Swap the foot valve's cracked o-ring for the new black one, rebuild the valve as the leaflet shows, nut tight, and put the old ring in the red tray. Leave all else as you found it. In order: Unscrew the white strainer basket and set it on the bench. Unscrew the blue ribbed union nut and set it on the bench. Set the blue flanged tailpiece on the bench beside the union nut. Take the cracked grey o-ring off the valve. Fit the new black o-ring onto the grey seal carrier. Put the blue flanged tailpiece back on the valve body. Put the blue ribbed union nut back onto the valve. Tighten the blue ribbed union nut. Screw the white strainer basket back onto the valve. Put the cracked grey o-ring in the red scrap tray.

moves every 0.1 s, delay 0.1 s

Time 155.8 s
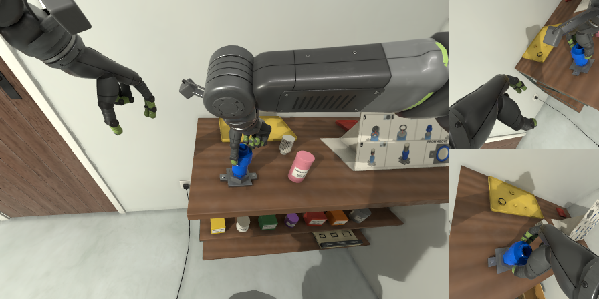C539 R512562327501600501552499586055t515511625i524581626m506581626r490541566l478539559e576508287 L452542325500600499463499407069t515495625i524411626m506410625r490460566l479461559e392540266 E492522

Ri500495500m500495500
Rt500499500i500495500m500499500
Rt501505499i500498499m500497499
Rt501514498i499495499m500494498r500500497l500500498
Rt501522497i499492499m500491498l501500497
Ri499491499m500491498
Rt501521497i499488499m500488498r500500497l501501498
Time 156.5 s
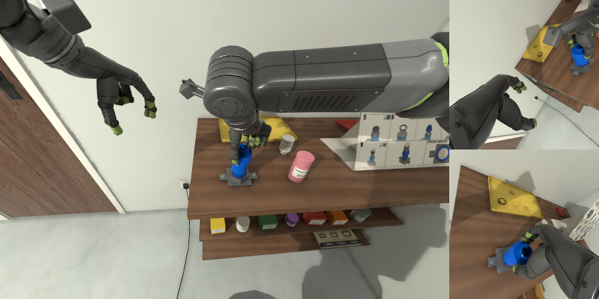C539 R512562326501600501552499586051t515513624i524579625m506579625r490541563l479539557e576508287 L452542325500600499463499407069t515495625i524411626m506410625r490460566l479461559e392540266 E492522

Rm500488497l501501498
Rr500500497l500500498
Rr500500497l500500498
hold
Rr500501497l500501498
